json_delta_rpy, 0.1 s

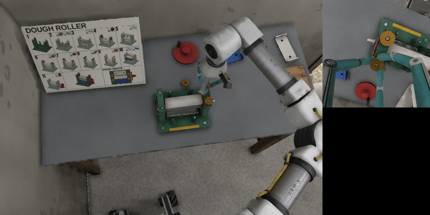R 532 -391 175, 0 0 -100, 34 94 0, 22, tips 0 -16 197, 17 -1 198, -9 16 198. Base. Camera 182 -110 1179, 30 -9 -95, -30 -95 0

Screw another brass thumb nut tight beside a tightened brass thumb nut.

{"arm": {"position": {"x": 0.3, "y": -0.2, "z": -0.5}, "rotation": {"roll": 0.0, "pitch": 0.0, "yaw": -6.6}, "thumb": {"thumb_x": 0.0, "thumb_y": -1.1, "thumb_z": 0.5}, "index": {"index_x": -0.5, "index_y": 1.8, "index_z": 0.0}, "middle": {"middle_x": -1.8, "middle_y": -1.3, "middle_z": 0.0}}}
